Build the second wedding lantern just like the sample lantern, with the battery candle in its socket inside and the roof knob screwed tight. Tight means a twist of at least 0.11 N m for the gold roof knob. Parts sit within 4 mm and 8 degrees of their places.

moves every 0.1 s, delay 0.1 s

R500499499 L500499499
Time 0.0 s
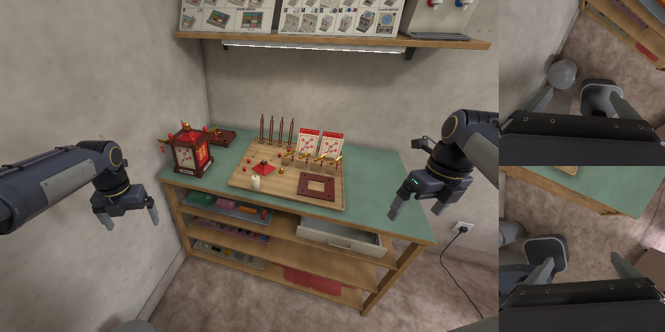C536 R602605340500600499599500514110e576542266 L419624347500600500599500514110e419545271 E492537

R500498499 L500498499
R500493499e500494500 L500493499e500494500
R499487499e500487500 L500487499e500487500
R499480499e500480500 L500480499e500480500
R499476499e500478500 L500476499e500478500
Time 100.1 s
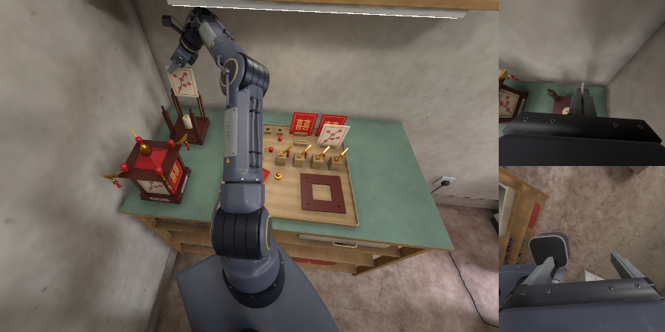C555 R637599176499600499547500412110e559536175 L424614439431572508512500599003e496574363 E562555

hold
hold
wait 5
L498499500
L497499501499499499500
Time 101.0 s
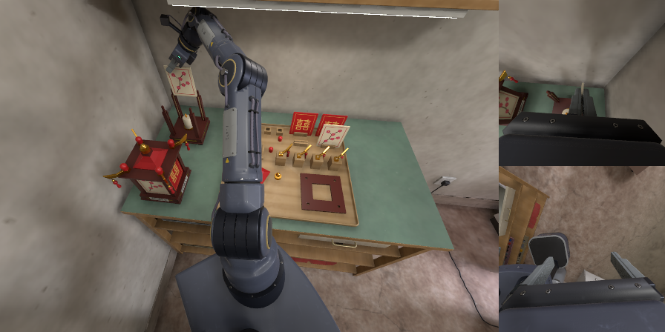C555 R637599176499600499547500412110e559536175 L424613439431572509512499599003e495574363 E562555

L497500502
L498500503500500499500
L499500503
L499499503500500499500
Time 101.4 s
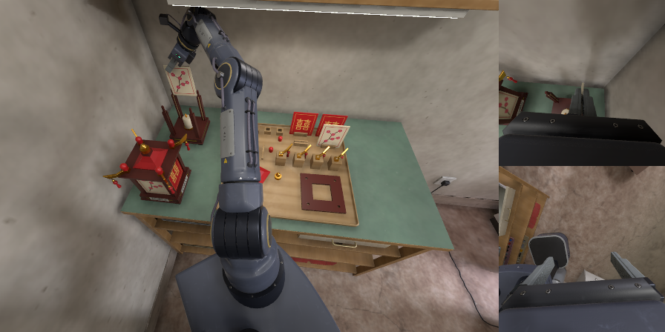C555 R637599176499600499547500412110e559536175 L423614441432573508511500599003e493577364 E562555

L499500502
L499500502500500499500
hold
hold
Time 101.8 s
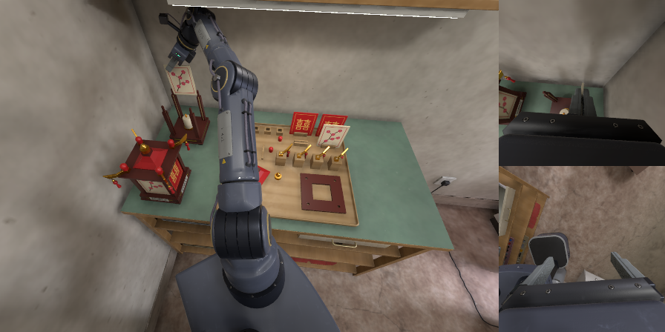C555 R637599176499600499547500412110e559536175 L422614442433574507511500599003e490579365 E562555

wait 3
L501498499
L501499499500501500500
L501500499
L500501498
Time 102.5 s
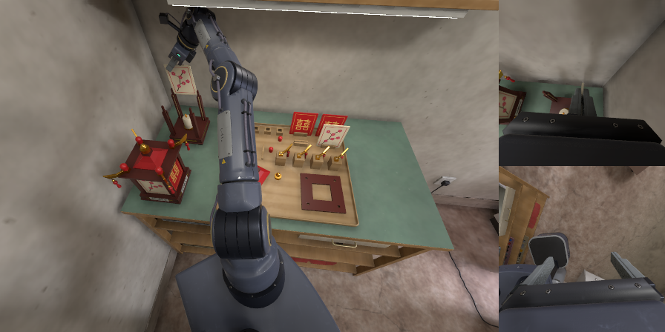C555 R637599176499600499547500412110e559536175 L423614442433574508512500599003e490579366 E562555

L500501498
L500501498501500501500
L501501499501500502500
hold
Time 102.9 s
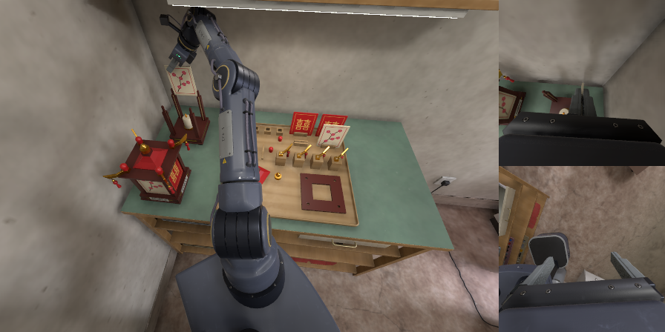C555 R637599176499600499547500412110e559536175 L423615442432573508512500599003e492579365 E562555

L501501499500500501500
L500502498
hold
hold
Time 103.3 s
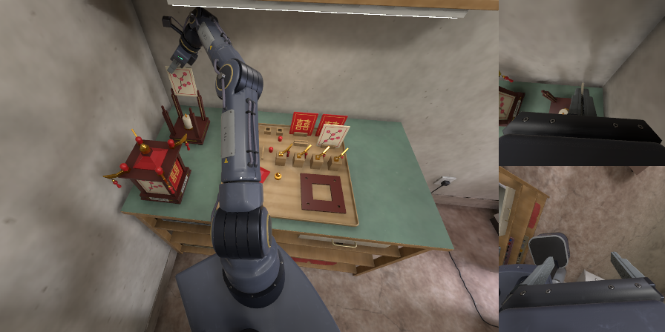C555 R637599176499600499547500412110e559536175 L424616442431572508512500599003e494578365 E562555

hold
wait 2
L499502499
L498507499
L499511499
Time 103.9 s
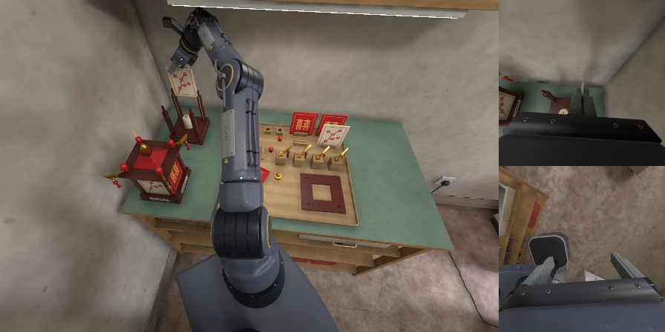C555 R637599176499600499547500412110e559536175 L423616442431572509512500599003e494578365 E562555

L499513499
L500514499
L500514498
L500514498
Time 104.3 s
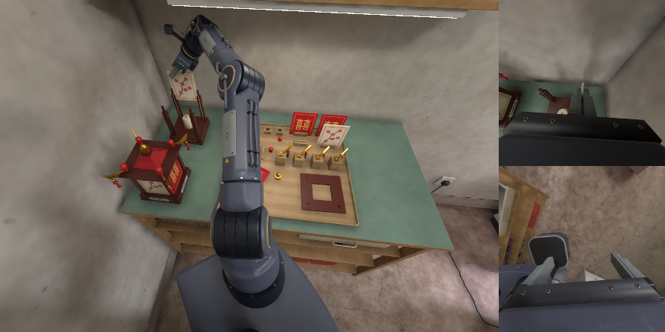C555 R637599176499600499547500412110e559536175 L423622442431572509512500599003e495579366 E562555

L499511498
L500506499
L500501499
hold
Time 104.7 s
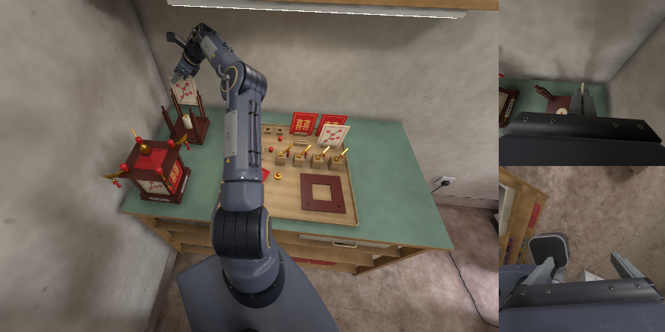C555 R637599176499600499547500412110e559536175 L423627442431572509512500599003e496580366 E562555

hold
L499507499
L499515499
L500520499
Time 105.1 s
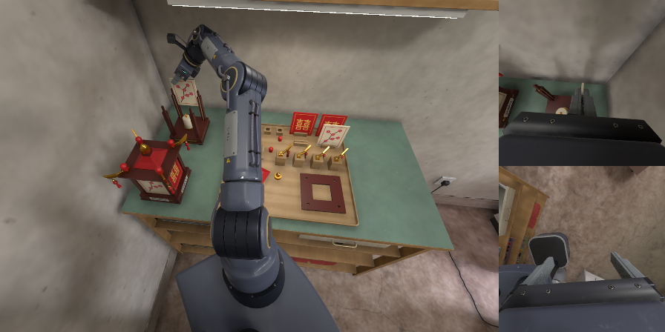C555 R637599176499600499547500412110e559536175 L423630442431572508512500599003e496581367 E562555

L500520499
L500520499
L499520498
L500518498
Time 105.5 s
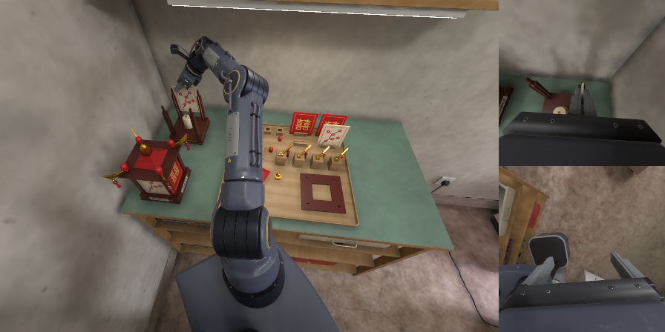C555 R637599176499600499547500412110e559536175 L423638442431572508512500599003e497584368 E562555

L500517498
L500513499
L499509499
L500506499
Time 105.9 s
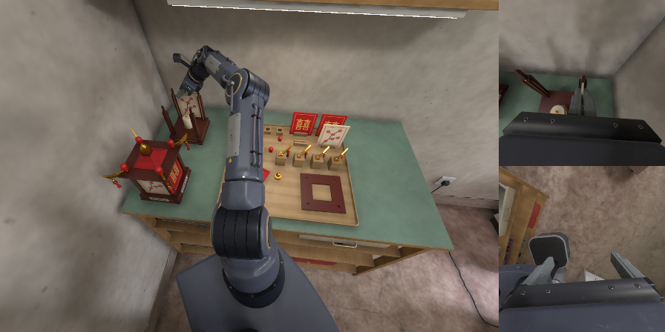C555 R637599176499600499547500412110e559536175 L423644442431572509512500599003e498586369 E562555

L500504499
hold
hold
hold
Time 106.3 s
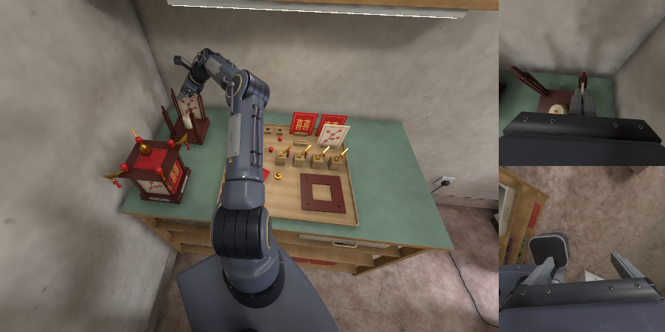C555 R637599176499600499547500412110e559536175 L423646442431572509512500599003e498587369 E562555

hold
hold
L499499499500500500521
hold
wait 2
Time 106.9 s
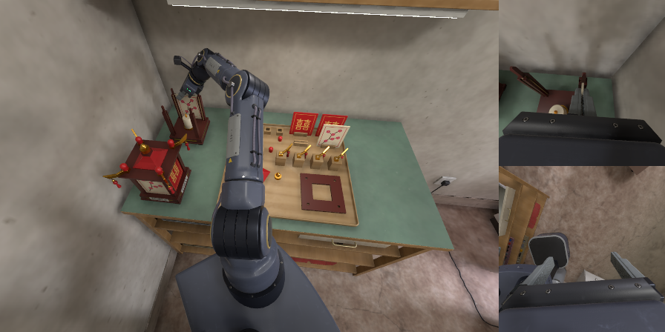C555 R637599176499600499547500412110e559536175 L423646442431572508512500599003e498588369 E562555

hold
hold
hold
hold
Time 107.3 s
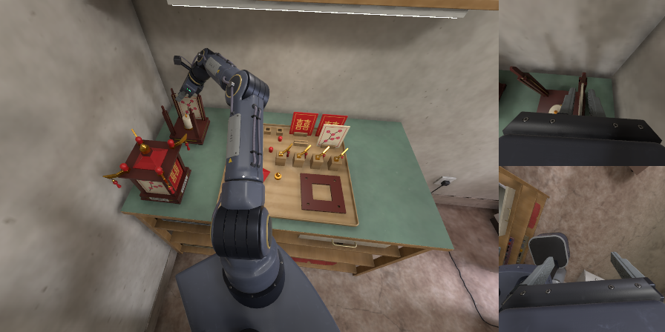C555 R637599176499600499547500412110e559536175 L423646442431572508512500599024e498588369 E562555

L507486498500501500500
L516474497500503500500
L526465496500507500500
L531467494500511500500
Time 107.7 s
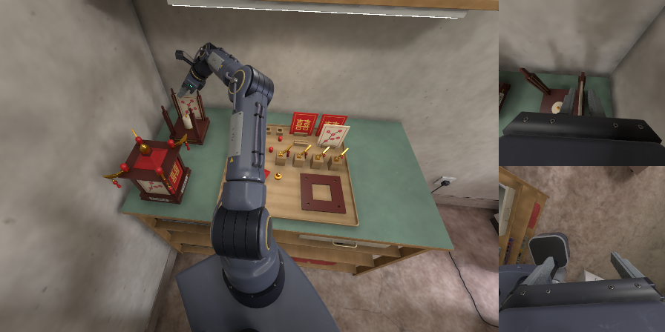C555 R637599176499600499547500412110e559536175 L428640442431572511515500599024e500584367 E562555

L535471494500515500500
L537476493500519500500
L536484493500520500500
L533490494500520500500
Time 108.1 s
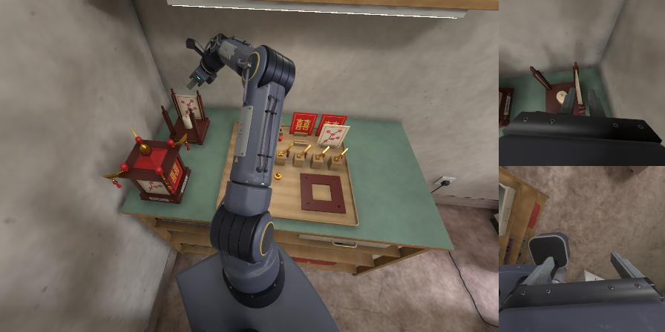C555 R637599176499600499547500412110e559536175 L442629440436572526537500593024e509567357 E562555

L532495495500520500500
L531498496500520499500
L530500497500519499500
L529500497500519500500
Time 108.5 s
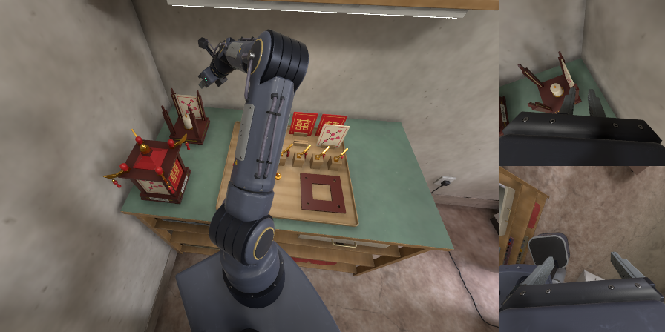C555 R637599176499600499547500412110e559536175 L457627438448572545565499576024e511553344 E562555

L529500497500520500500
L528500497500520500500
L527500497500519500500
L527500497500520500500
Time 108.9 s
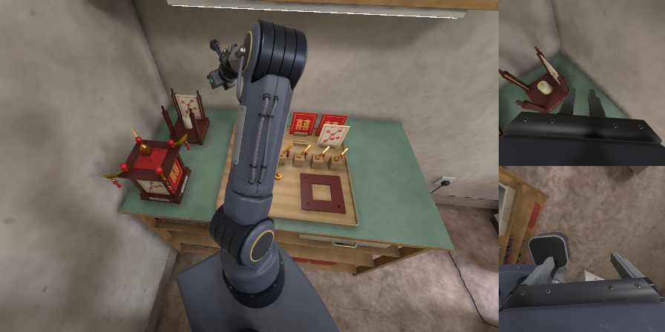C555 R637599176499600499547500412110e559536175 L469628438462572558583500555024e508547338 E562555

L527500497500520499500
L526500497500520499500
L526501497500520500500
L527501496500520500500
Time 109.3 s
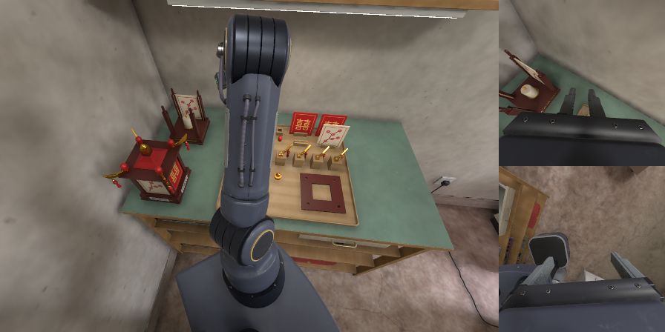C555 R637599176499600499547500412110e559536175 L479628437478572566595499532024e502544334 E562555

L526501496500520500500
L526500497500520499500
L526500497500520499500
L526500497500519500500
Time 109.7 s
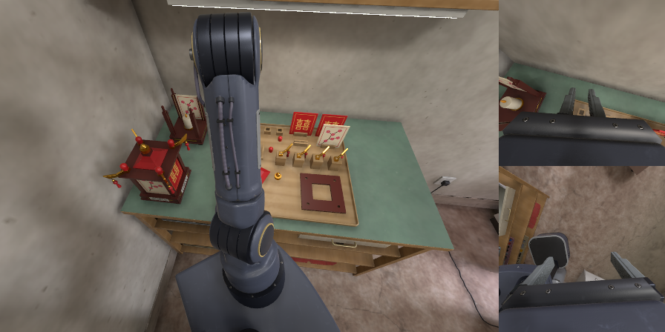C555 R637599176499600500547500412110e559536175 L490629436497572569600500505024e492542331 E562555

L527500496500520500500
L527500497500521500500
L526501497500521500500
L526502498500521500500
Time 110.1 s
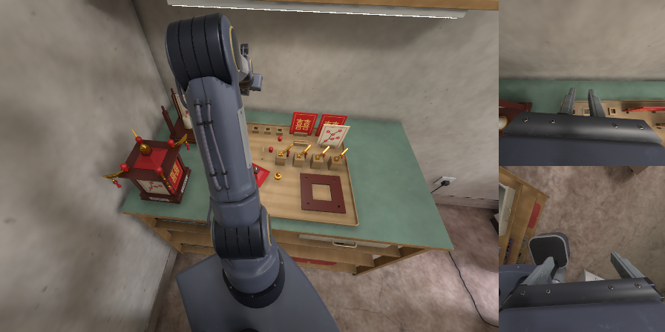C554 R637599176499600500547500412110e559536175 L501629435516572567597500477024e483543331 E562555

L526502498500520500500
L525502498500520500500
L525503498500521499500
L524503499500520499500
